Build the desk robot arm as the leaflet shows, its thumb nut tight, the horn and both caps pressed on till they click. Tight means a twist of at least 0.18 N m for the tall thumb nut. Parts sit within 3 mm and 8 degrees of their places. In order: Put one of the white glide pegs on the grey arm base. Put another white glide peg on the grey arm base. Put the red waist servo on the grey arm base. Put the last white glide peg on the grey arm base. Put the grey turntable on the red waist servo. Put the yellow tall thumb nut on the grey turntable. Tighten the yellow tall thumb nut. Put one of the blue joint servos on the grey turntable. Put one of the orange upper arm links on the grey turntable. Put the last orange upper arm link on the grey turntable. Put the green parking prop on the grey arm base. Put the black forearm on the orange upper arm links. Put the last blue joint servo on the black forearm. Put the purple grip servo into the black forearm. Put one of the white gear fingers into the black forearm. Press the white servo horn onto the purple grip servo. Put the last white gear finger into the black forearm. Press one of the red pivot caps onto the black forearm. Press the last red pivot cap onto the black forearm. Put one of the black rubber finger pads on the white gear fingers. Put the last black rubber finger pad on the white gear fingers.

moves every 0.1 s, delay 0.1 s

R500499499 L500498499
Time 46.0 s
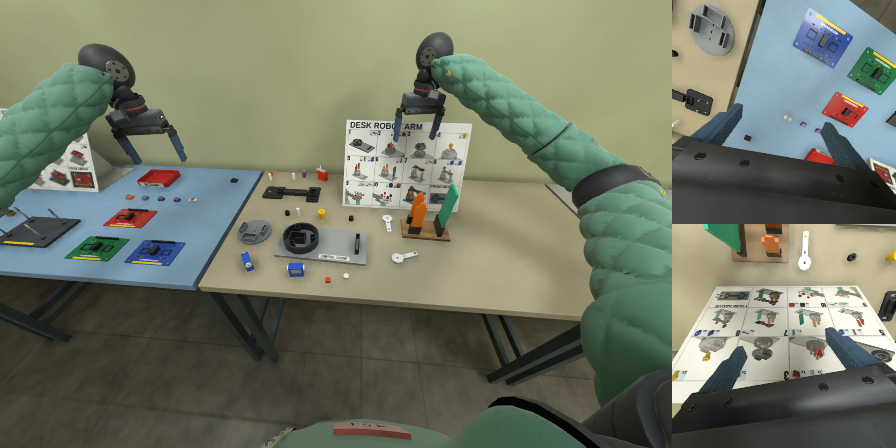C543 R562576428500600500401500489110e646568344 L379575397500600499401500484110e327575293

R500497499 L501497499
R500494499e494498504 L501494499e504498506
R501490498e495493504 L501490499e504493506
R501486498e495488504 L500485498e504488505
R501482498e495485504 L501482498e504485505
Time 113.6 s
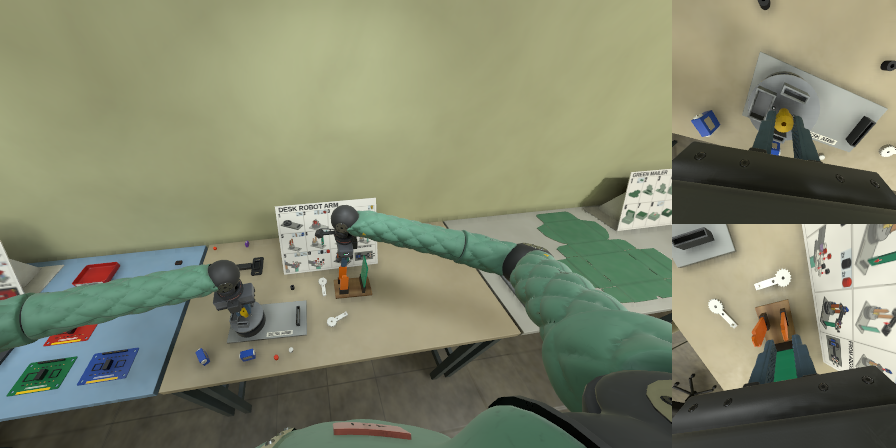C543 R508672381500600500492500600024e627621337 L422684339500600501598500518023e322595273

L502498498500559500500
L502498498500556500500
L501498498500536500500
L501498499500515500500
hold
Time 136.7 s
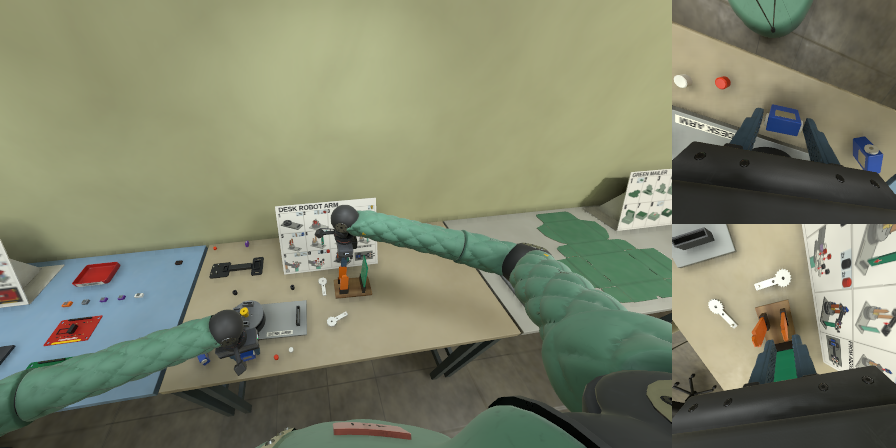C543 R508672381500600500492500600024e627621337 L431702310500600499404500472057e325619248

L501499499500500501460
L501499499500500501460
L501499499500500500490
L501499499500500500490
L501499499501500500490
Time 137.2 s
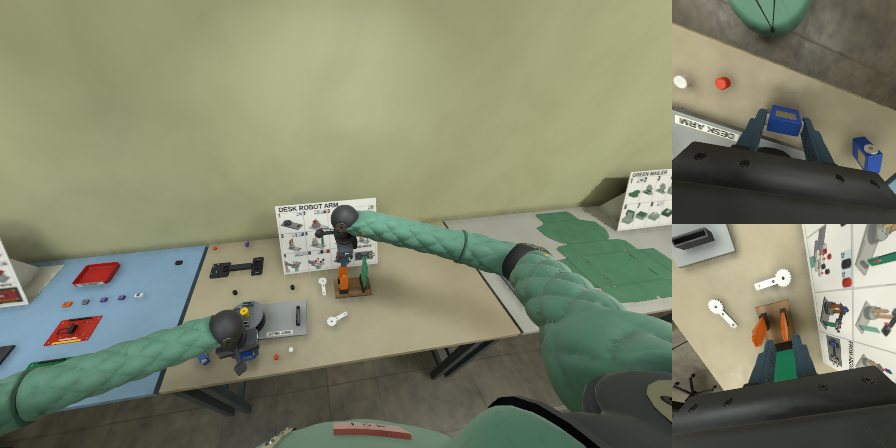C543 R508672381500600500492500600024e627621337 L431702310500600499404500472047e325619248

hold
L501499499500500500500
hold
hold
hold
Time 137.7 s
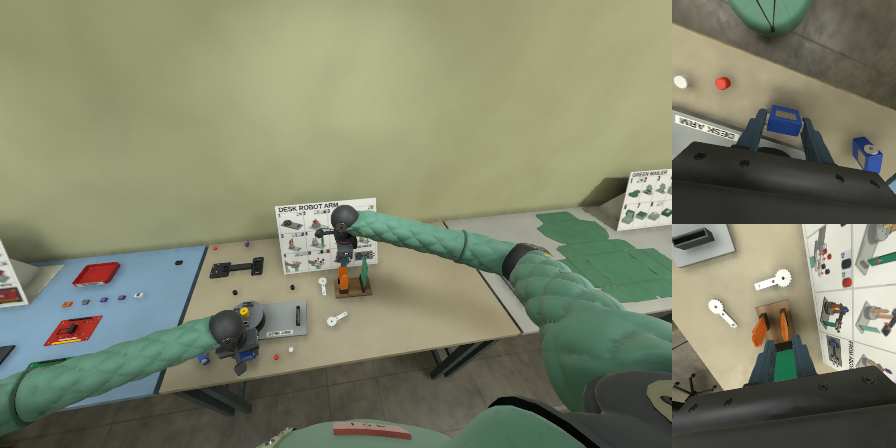C543 R508672381500600500492500600024e627621337 L431702310500600499404500472047e325619248

hold
L501492499
L501484499
L500472501500497500500
L499463504500493500500
L495456510500485500500
L492457515500477500500e495487507
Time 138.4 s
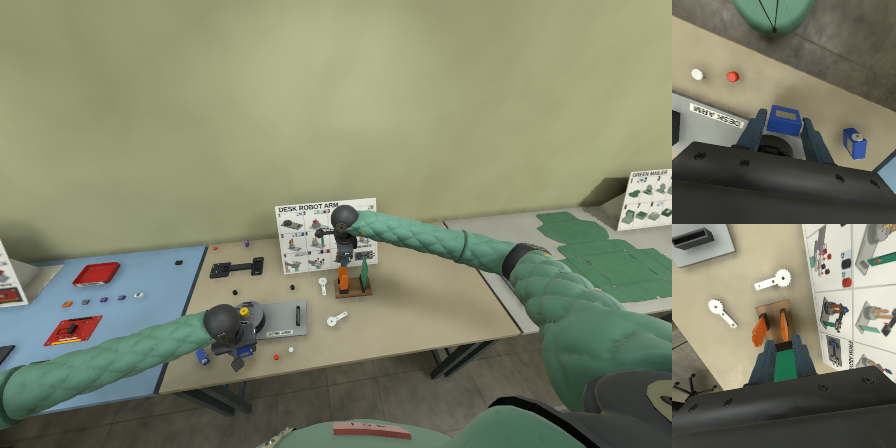C543 R508672381500600500492500600024e627621337 L430692311500600499406500467047e323615248

L491464520500471500500e497491508
L490472522500467500500e500496507
L490483521500467500500e503502506
L488487521500467501500e503503505
L489490521500468501500e503505505
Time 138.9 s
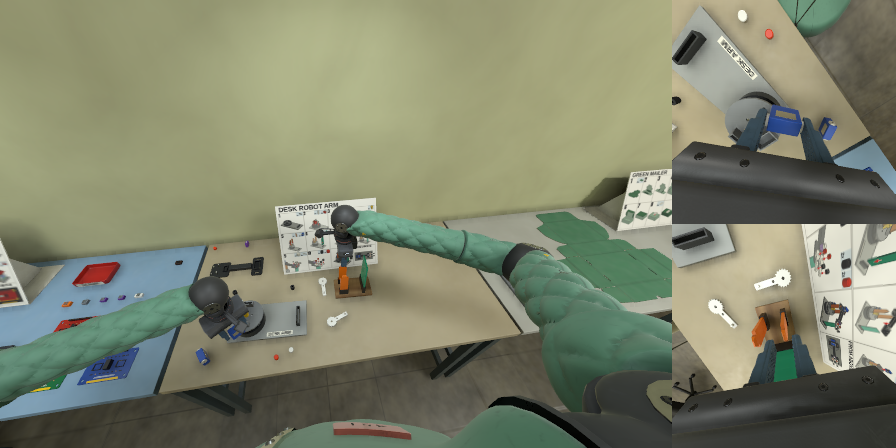C543 R508672381500600500492500600024e627621337 L425676322501600499433500426047e321611249

L489492521501467500500e504505505
L490495520501467500500
L489497520501469500500
L490501518500472500500
L492505515500476500500
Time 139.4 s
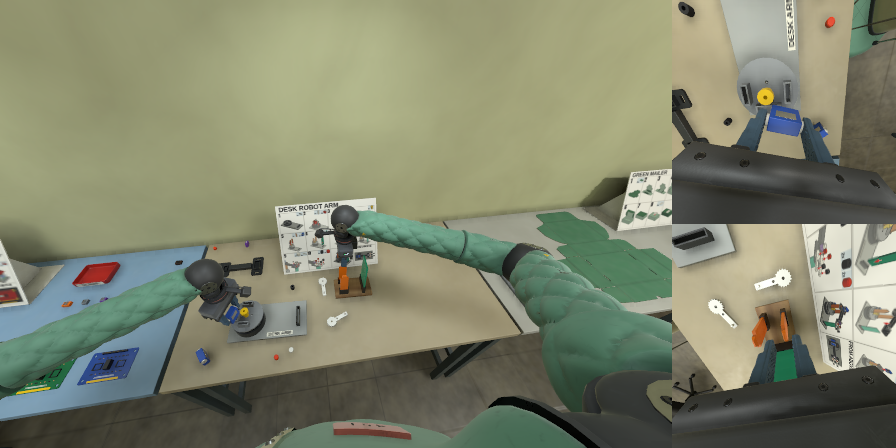C543 R508672381500600500492500600024e627621337 L419673334501600500485500401047e323613250

L495510510500483501500
L498513506501490501500
L500510503501496500500
L500505500
L501501499
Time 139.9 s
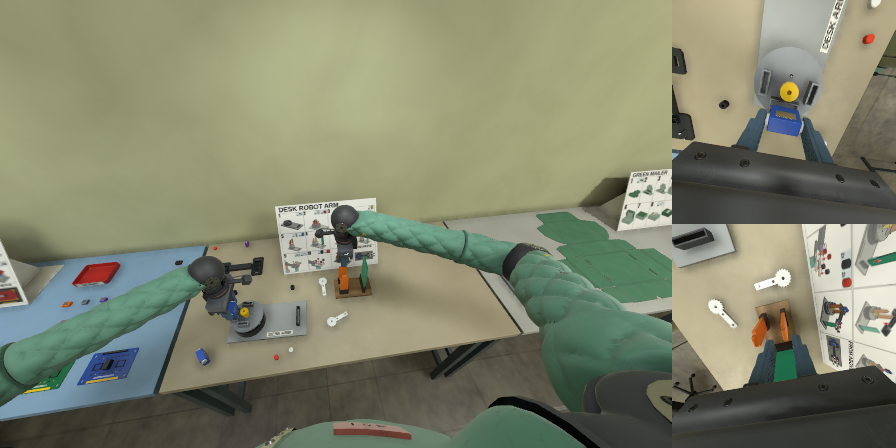C543 R508672381500600500492500600024e627621337 L416679339501600500512500401047e325617250

hold
hold
hold
L500501499
L500504499499502501500
L500503499
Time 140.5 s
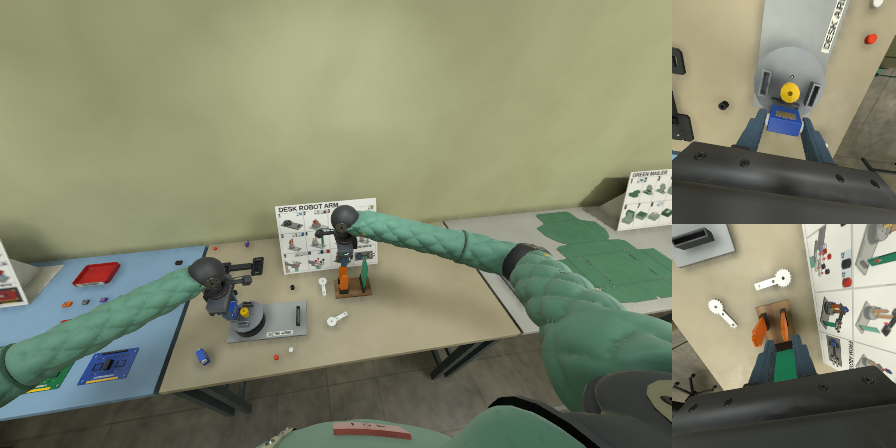C543 R508672381500600500492500600024e627621337 L416680339501600501512500401047e325618249

L501500499500501500500
hold
hold
hold
L501500500
L502502500
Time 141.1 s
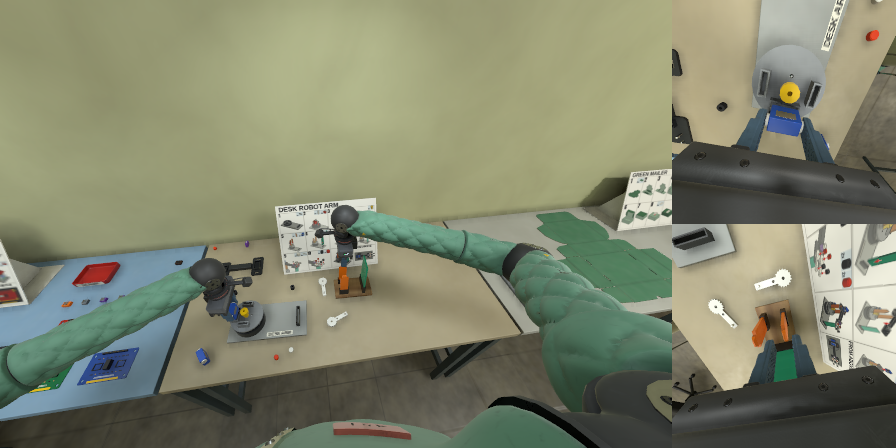C543 R508672381500600500492500600024e627621337 L415681339501600500510500401047e325618249

L502503500500501500500
L501503500
L500503499
L501504499
L501505499
